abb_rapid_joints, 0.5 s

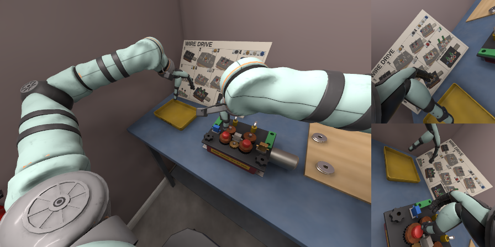R joints 113 25 -70 98 95 -98 104, 475 137 125, 0 1 -100, 90 43 0, 31, tips 13 17 104, 20 61 105, 6 62 105. L joints 83 96 -56 107 111 -72 44, 554 344 142, 0 0 -100, -97 22 0, 81, tips 13 10 103, 20 -89 104, 5 -90 105. Torso joints 160. Base. Camera 191 52 415, 54 47 -70, 55 -83 -13
T_ROB_R: MoveAbsJ [113.0,24.6,-70.0,97.8,95.1,-97.9,104.4], vmax, fine, tool0;
T_ROB_R: g_MoveTo 31.5;
T_ROB_R: Set_thumb [12.8,17.4,104.4];
T_ROB_R: Set_index [19.9,61.2,105.3];
T_ROB_R: Set_middle [5.7,61.6,105.3];
T_ROB_L: MoveAbsJ [82.6,95.7,-55.7,106.8,110.7,-72.0,43.6], vmax, fine, tool0;
T_ROB_L: g_MoveTo 80.6;
T_ROB_L: Set_thumb [12.7,10.4,103.3];
T_ROB_L: Set_index [19.8,-89.0,104.3];
T_ROB_L: Set_middle [5.4,-89.5,105.2];
Set_torso [160.2];
Set_base [0.0,0.0,0.0];

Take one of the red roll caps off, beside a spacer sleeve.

T_ROB_R: MoveAbsJ [124.5,21.0,-81.9,98.2,108.4,-108.8,142.6], vmax, fine, tool0;
T_ROB_R: g_MoveTo 31.3;
T_ROB_R: Set_thumb [13.0,17.2,104.4];
T_ROB_R: Set_index [19.9,61.0,105.3];
T_ROB_R: Set_middle [5.6,62.2,105.3];
T_ROB_L: MoveAbsJ [82.7,95.6,-55.7,106.7,110.6,-72.2,43.7], vmax, fine, tool0;
T_ROB_L: Set_index [19.8,-89.1,104.2];
T_ROB_L: Set_middle [5.4,-89.6,105.2];
Set_base [-0.1,-0.2,0.0];
